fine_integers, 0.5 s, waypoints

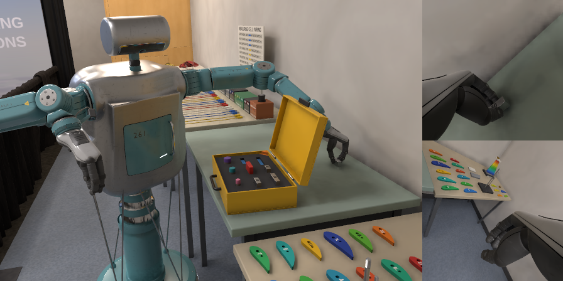R 425 -337 982, 0 0 -100, 100 -1 0, 16, tips 15 31 125, 22 62 126, 4 62 125. L 583 536 821, 0 0 -100, -50 -87 0, 9, tips 15 -34 124, 21 -58 126, 4 -59 125. Base. Camera 1186 -640 1347, -70 63 -33, 68 73 -5
42470,-33705,98175,-22306,-22102,-34,1604,1526,3126,12454,2157,6220,12574,439,6240,12521,58276,53550,82051,30353,-8042,30,910,1514,-3401,12418,2080,-5757,12561,413,-5866,12478,0,0,0

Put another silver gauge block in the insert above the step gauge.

42449,-33708,98175,-22305,-22102,-33,1570,1455,3160,12453,2156,6214,12575,343,6264,12519,58210,53680,83453,30314,-8057,23,0,1712,-4885,11865,2016,-4648,12166,432,-5438,12289,-4,-2,1
